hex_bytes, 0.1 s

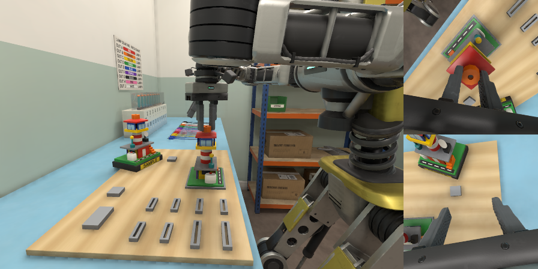R -44 89 779, -50 87 -4, -9 0 100, 66. L 14 101 561, 0 100 0, -89 0 -45, 26. Base. Camera 274, 0 22 98, 100 0 0

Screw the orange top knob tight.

80080080080080080065C800800800800801850D18800800800
